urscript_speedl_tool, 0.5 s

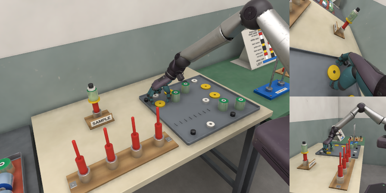R 34 600 901, -1 100 0, -100 0 -4, 62, tips 15 8 124, 24 85 125, 6 85 125, -10 40 66, -21 39 60. Base. Camera 628, -4 53 84, 100 7 0

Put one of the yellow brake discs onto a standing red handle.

speedl(in_tool([0.002, -0.002, 0.011, 0.00, 0.00, 0.00]), a=5)
rq_move(96)
set_thumb([0.000, 0.005, 0.000])
set_index([0.000, -0.006, 0.000])
set_middle([0.000, -0.007, 0.000])
set_ring([0.000, 0.000, 0.000])
set_little([0.000, 0.000, 0.000])
set_base([0.000, 0.000, 0.000])
